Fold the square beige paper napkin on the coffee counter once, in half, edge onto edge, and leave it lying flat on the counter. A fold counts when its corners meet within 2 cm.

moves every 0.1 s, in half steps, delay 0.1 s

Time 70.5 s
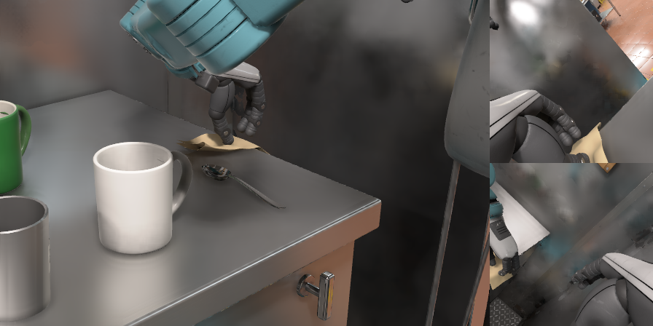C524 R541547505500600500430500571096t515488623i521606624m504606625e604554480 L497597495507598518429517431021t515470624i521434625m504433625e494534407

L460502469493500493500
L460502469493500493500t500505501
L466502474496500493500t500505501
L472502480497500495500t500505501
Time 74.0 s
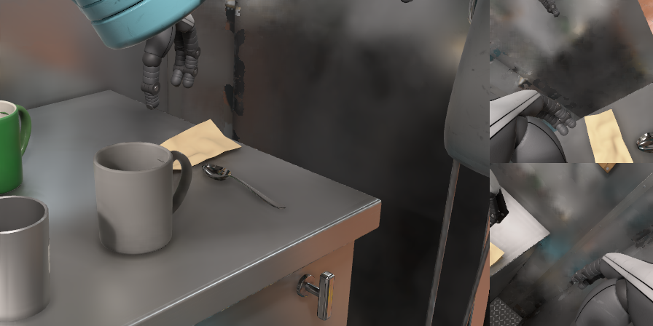C524 R541547505500600500429500571096t515488623i521606624m504606625e604554480 L478575478498600507467506406064t515493624i521414625m504414625e481523383

L520508516506464498500
L520510516506462501500
L519512514506462501500
L517510515507464500500
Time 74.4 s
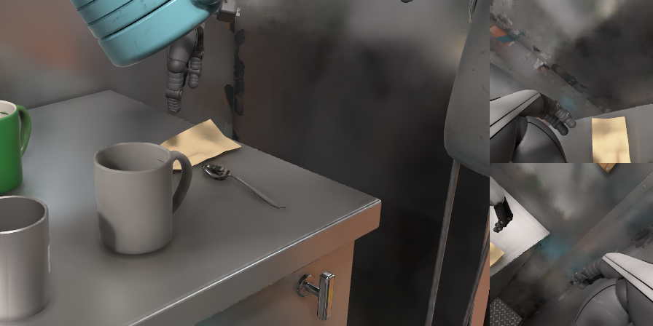C524 R541547505500600500429500571096t515488623i521606624m504606625e604554480 L482577481495599510493510401064t515493624i521414625m504414625e483526381

L516512516507464500500
L516514516506462501500
L517514515506462501500
L516516513507462500500
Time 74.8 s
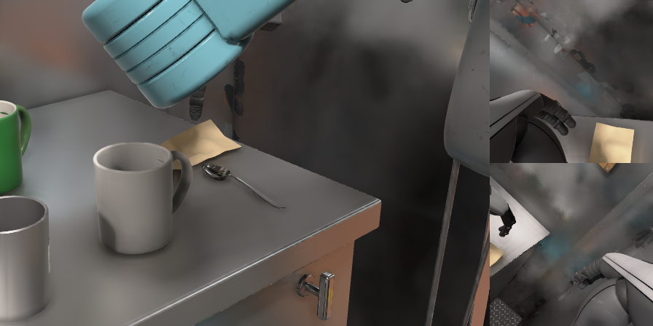C524 R541547505500600500429500571096t515488623i521606624m504606625e604554480 L485580484492599513520514403064t515493624i521414625m504414625e489535382

L513518513507462500500
L512518511506462501500
L512520511506464501500
L511522509506464501500
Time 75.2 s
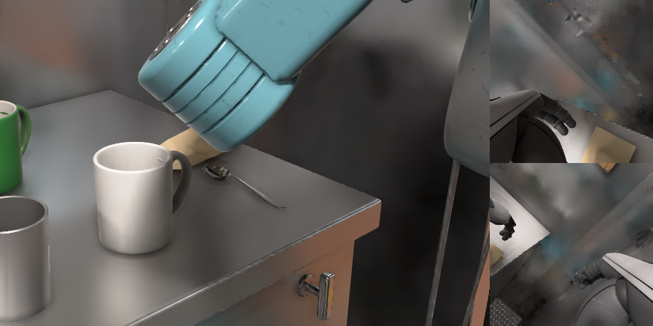C524 R541547505500600500430500571096t515488623i521606624m504606625e604554480 L488584487489598515545518413064t515493624i521414625m504414625e499544385

L510522508506462501500
L509522506506462501500e546528522
L509524506506464501500
L506520506506472501500
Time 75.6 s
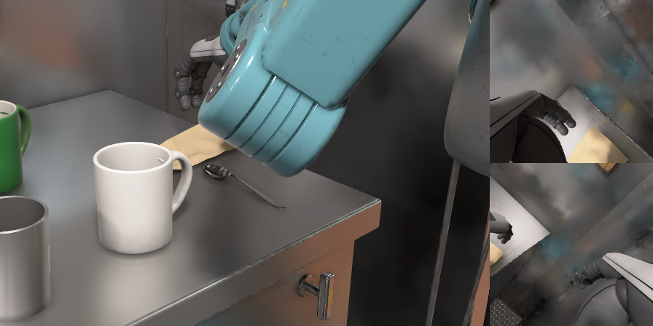C524 R541547505500600500430500571096t515488623i521606624m504606625e604554480 L490589489485598516567522429064t515493624i521414625m504414625e508550390

L504516502503480501500
L500508500501488502500
hold
hold
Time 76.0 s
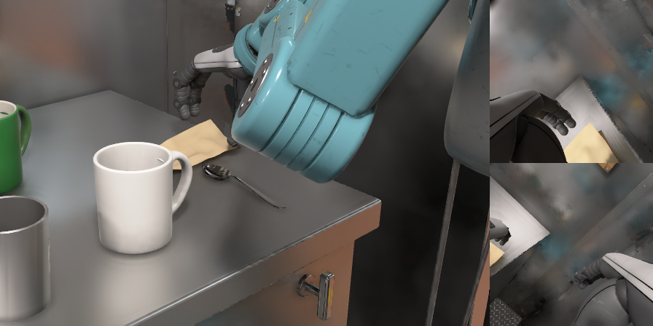C524 R541547505500600500430500571096t515488623i521606624m504606625e604554480 L490591489482597515574523437064t515493624i521414625m504414625e512552392

hold
L501508502502506503500t500497500i500502500m500501500
L501514502505508504500t500493500i500505500m500502500
L498518501500506500500t500497500i500502500m500501500
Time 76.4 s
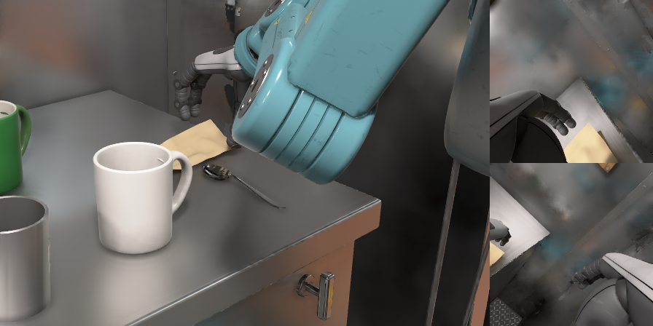C524 R541547505500600500430500571096t515488623i521606624m504606625e604554480 L490592489481597517571526435060t515491624i521416625m504414625e512552391

L497516502498502497500m500502500
Lt500502500m500501500
L500504500
Lt500501500
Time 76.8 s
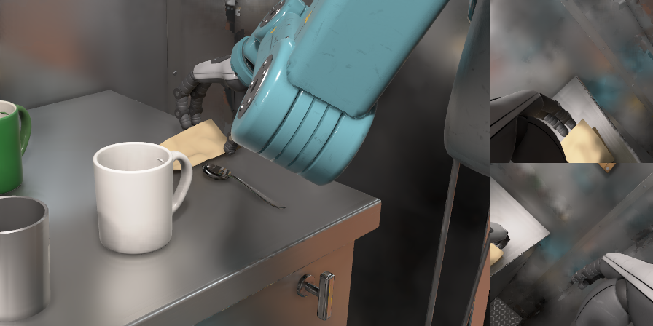C524 R541547505500600500430500571096t515488623i521606624m504606625e604554480 L490594489483597517571524434059t515490624i521416625m504416625e512552391

hold
hold
hold
L499500498
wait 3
L503496498504500507500
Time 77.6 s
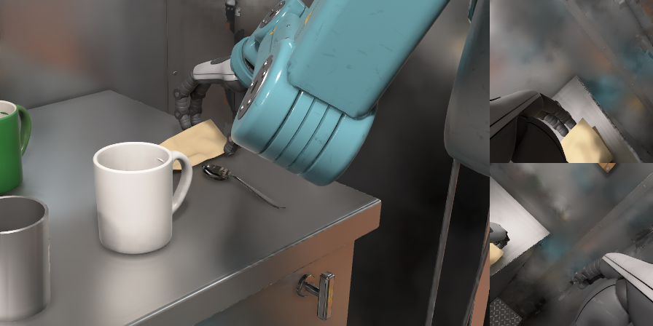C524 R541547505500600500430500571096t515488623i521606624m504606625e604554480 L490594489483597517571524434059t515490624i521416625m504416625e512552391

L504492495509500511500
L504496495508500509500
L503500498
L500506500495500496500
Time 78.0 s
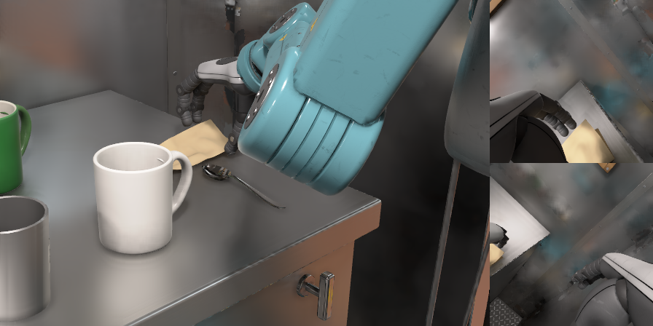C524 R541547505500600500430500571096t515488623i521606624m504606625e604554480 L490594489477595521569531435059t515490624i521416625m504416625e514553389

L497508502491500489500
L495510503487500484500
L496512505482500481500
L496510505481500482500
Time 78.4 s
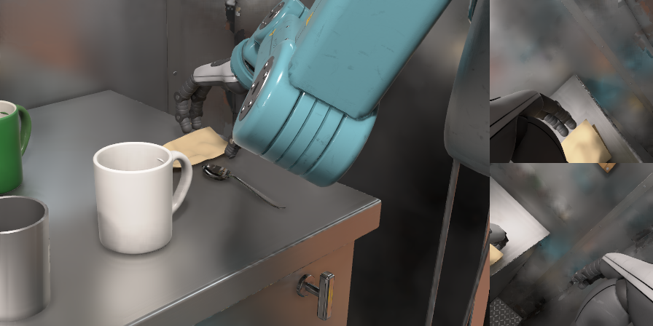C524 R541547505500600500430500571096t515488623i521606624m504606625e604554480 L490596489487598512572517433059t515490624i521416625m504416625e512551393

L496508505483500482500
L497506502489500488500
hold
hold
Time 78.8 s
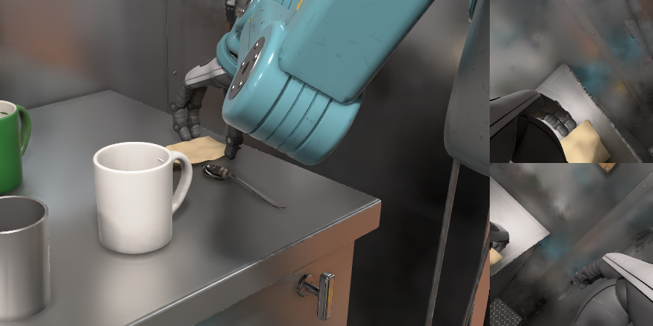C524 R541547505500600500430500571096t515488623i521606624m504606625e604554480 L490597489496600504573505432059t515490624i521416625m504416625e510550397

L503500498500500500500t500497500i500503500m500503500
L505500497499500498500m500501500
Lt500493500i500505500m500502500
Lt501488499i500507500m500504499
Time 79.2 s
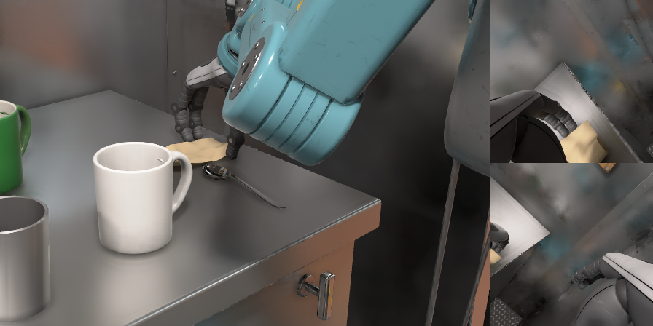C524 R541547505500600500430500571096t515488623i521606624m504606625e604554480 L490597489497600503573505432055t515488624i521419625m504417626e510550397

Li500507500
Lt500491499i500506499m500505499
Lt500496500i500504500m500505500
Lt500497500i500503500
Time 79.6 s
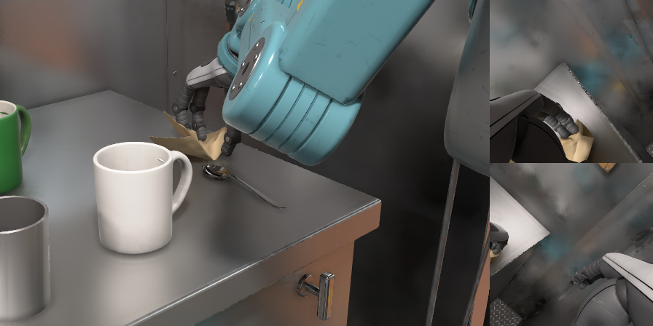C524 R541547505500600500429500571096t515488623i521606624m504606625e604554480 L490597489497600503573505432039t516478624i521426625m504422625e510550396

Lm500504500
hold
Lt499500500
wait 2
Lt500501500i500499500
hold
L502498499501500502500t500501500
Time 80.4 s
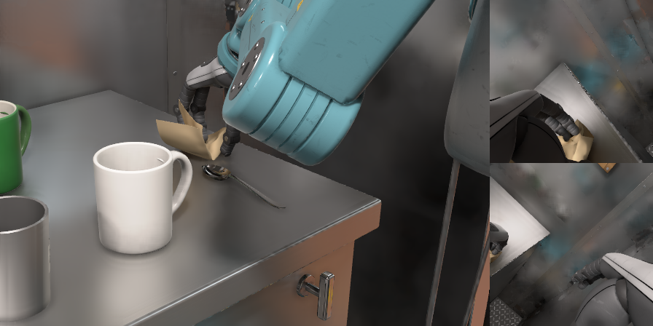C524 R541547505500600500429500571096t515488623i521606624m504606625e604554480 L490597489497600503573505432037t515479624i521428625m504425625e510550396

L502486499506500506500t500505501i500495501m500496501e494498492
L502470499507500507500t500511501i500489501m500491501e492498488
L499454498507500507500t500512500i500488500m500489500e490498492
L500444500504500507500e489496495
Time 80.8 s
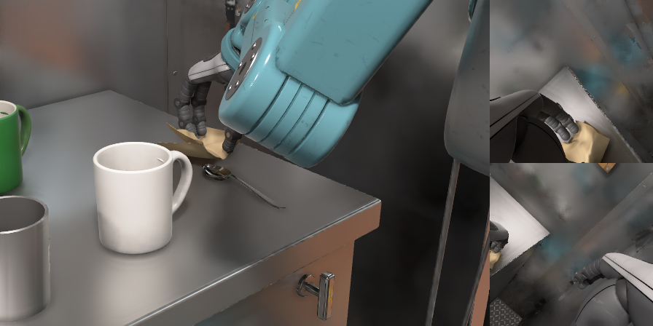C524 R541547505500600500429500571096t515488623i521606624m504606625e604554480 L491593488493600507573510432051t515486625i521420626m504419626e509550394

L502438499506500508500
L503446498506500506500t500502500m500499500
L502470496
L502492499501500502500
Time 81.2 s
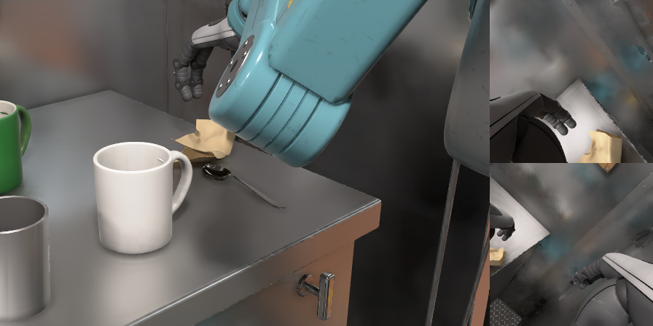C524 R541547505500600500429500571096t515488623i521606624m504606625e604554480 L491581488489599511572516433063t515492624i521414625m504414625e508549394

hold
hold
L497498495499506498500t500495500i500505500m500504500
L492494491497514499500t500489500i500511500m500510500
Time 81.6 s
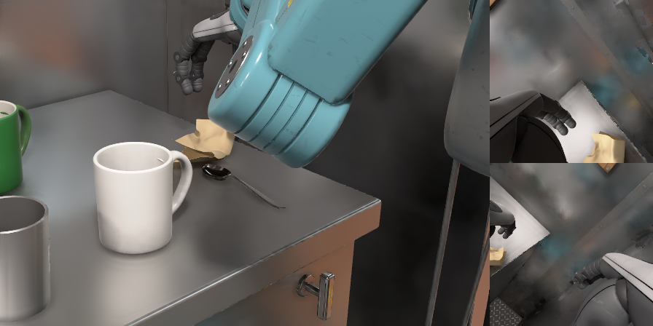C524 R541547505500600500429500571096t515488623i521606624m504606625e604554480 L491581488488599511572516432063t515493624i521414625m504414625e507549393

L486492486497524499500t500488500i500513500m500512500
L485490481496530498500t500489500i500512500m500512500
L484490479494534499500t500492500i500505500m500505500
L482490481494534499500t500498500i500503500m500505500
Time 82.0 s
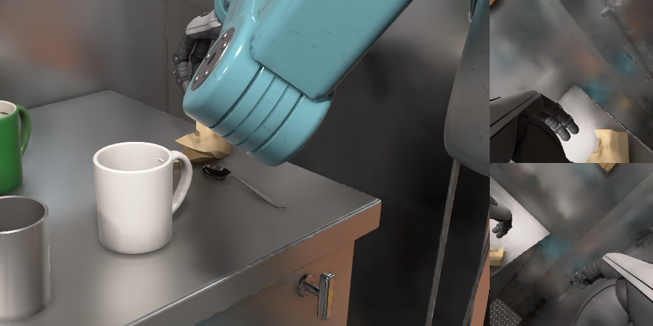C524 R541547505500600500429500571096t515488623i521606624m504606625e604554480 L488579485491599510558514420037t515480624i521429625m504427625e500545387

L481492479496534498500t500497500
L481492479496534498500t500497499i500504499
L483494478494534499500t500498500i500501500
L483496478493534497500t500496500i500502500m500501500
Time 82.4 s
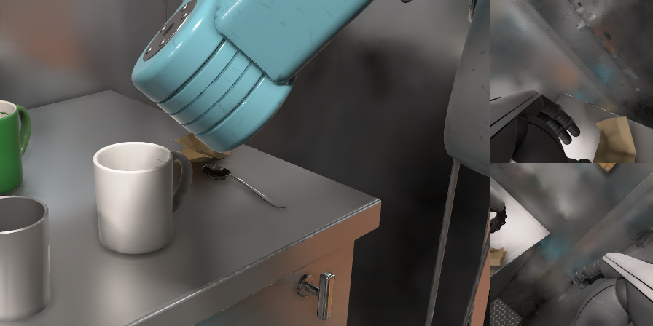C524 R541547505500600500429500571096t515488623i521606624m504606625e604554480 L485578480494599509536510407029t515476624i521432625m504431625e492538380

L483496478493532497500t501492498i500505499m500503499
L483494478496532498500t500501500i500499500m500499500
L483496478496534498500m500499500
L483496478494534499500
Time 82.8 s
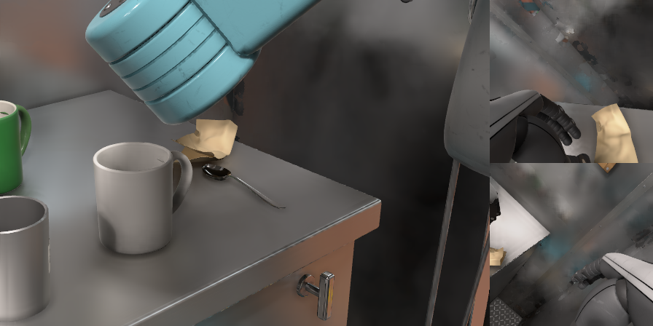C524 R541547505500600500429500571096t515488623i521606624m504606625e604554480 L481577475497600506513506401025t516472624i521433625m504432625e486531376

L483498478494534499500
L483498478493534497500
L483498478493534497500
L484500479494532499500
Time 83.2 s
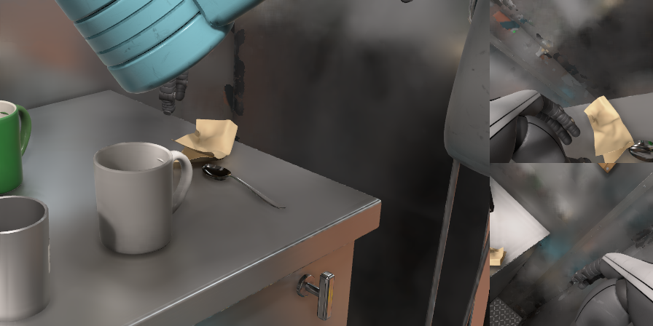C524 R541547505500600500429500571096t515488623i521606624m504606625e604554480 L478576471499600502488502401030t515476624i521431625m504431625e483526375

L488500482497526499500
L491500487497520499500
L496500493
L499500498499504498500
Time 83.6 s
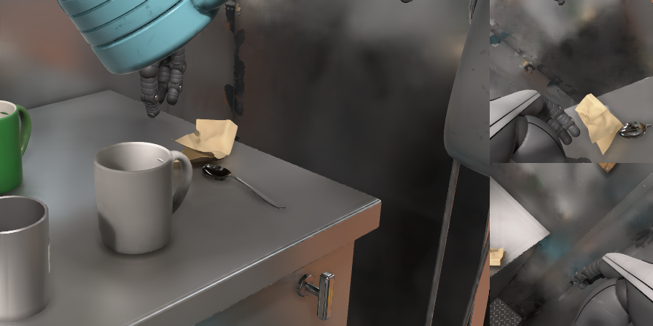C524 R541547505500600500430500571096t515488623i521606624m504606625e604554480 L475576467500600500471500404030t515476624i521431625m504431625e482524375

hold
hold
L511500517500498500500t500503500i500497500m500497500
L523500535t500509500i500491500m500491500
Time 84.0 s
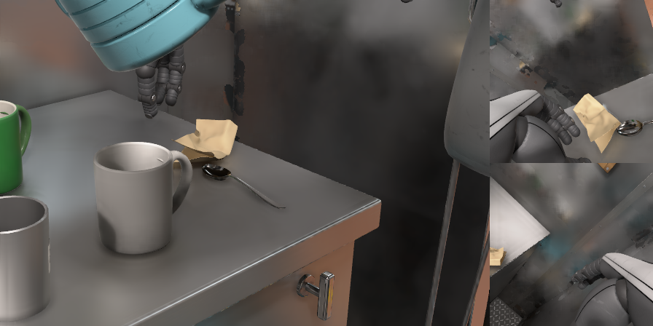C524 R541547505500600500430500571096t515488623i521606624m504606625e604554480 L475576467500600500471500404030t515476624i521431625m504431625e482524377

L535506556500496500500t500514500i500486500m500486500e504508545
L543514568500494500500t500517500i500483500m500483500
L546532568500494500500
L539548558501494502500
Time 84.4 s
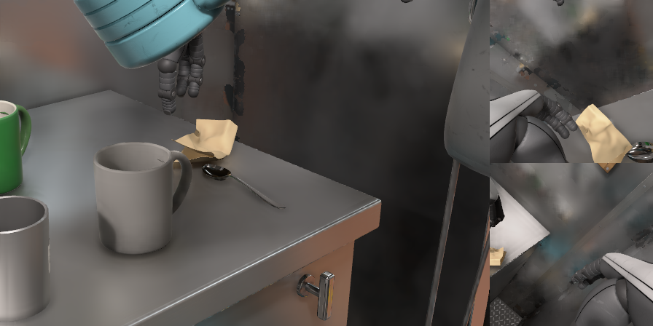C524 R541547505500600500430500571096t515488623i521606624m504606625e604554480 L483578479500600500474500404062t515491624i521414625m504414625e484528388

L526554538501496502500
L514552517500496500500
L504548507
L501542502
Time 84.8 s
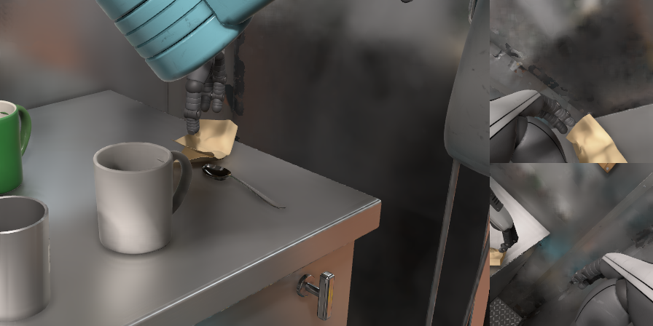C524 R541547505500600500430500571096t515488623i521606624m504606625e604554480 L488589486500600499477500403070t515496624i521411625m504411625e489532394

L500536500
L500528500
L499520498
L497514499
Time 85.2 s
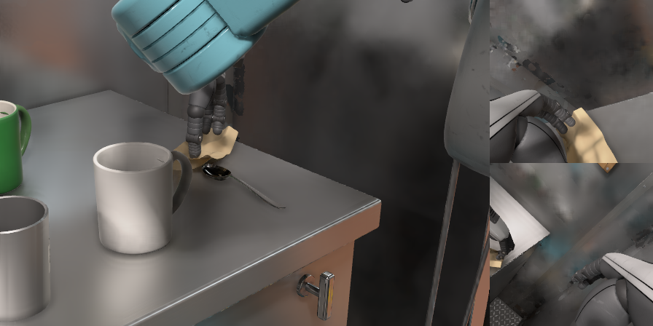C524 R541547505500600500430500571096t515488623i521606624m504606625e604554480 L488596486500600500477500403070t515496624i521411625m504411625e490534394

L489508502
L479504504
L467500508
L461500509
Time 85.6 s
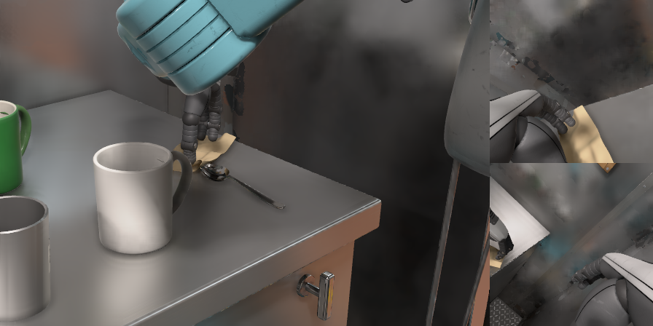C524 R541547505500600500430500571096t515488623i521606624m504606625e604554480 L485598487500600500477500403070t515496624i521411625m504411625e490534397

L462500511
L467500508
L482500505
L494500502
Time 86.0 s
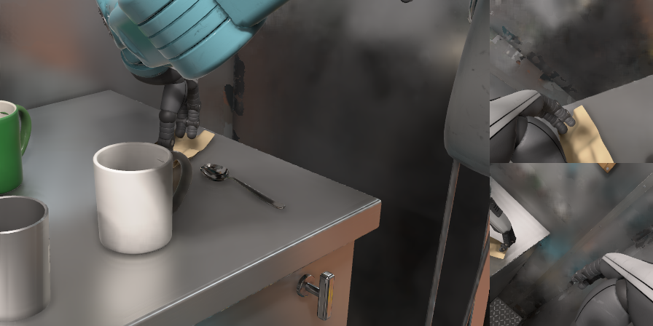C524 R541547505500600500430500571096t515488623i521606624m504606625e604554480 L477597489500600500477500403070t515496624i521411625m504411625e490532401

hold
hold
L499490498
L499476498
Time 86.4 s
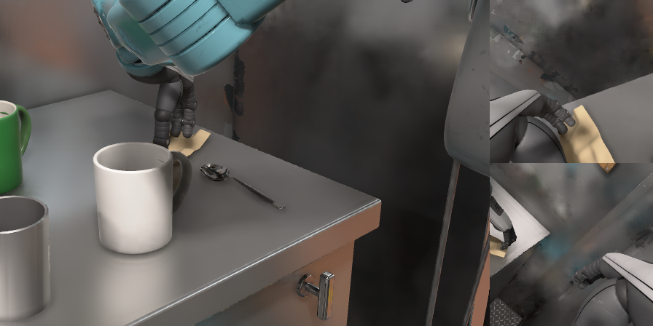C524 R541547505500600500430500571096t515488623i521606624m504606625e604554480 L477597489500600500477500403070t515496624i521411625m504411625e490532400

L498458497
L499444491
L494434473
L489434455
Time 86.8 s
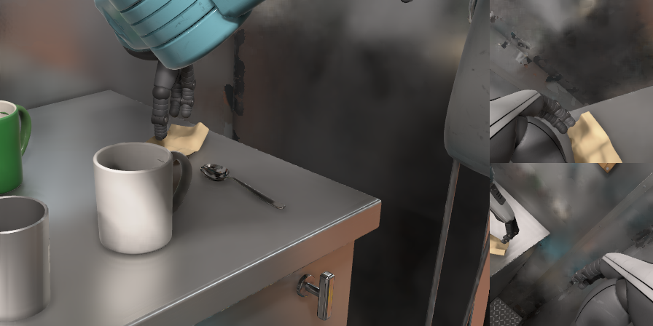C524 R541547505500600500429500571096t515488623i521606624m504606625e604554480 L476586486500600500477500403070t515496624i521411625m504411625e486529395

L487446441
L489462437
L494480458
hold
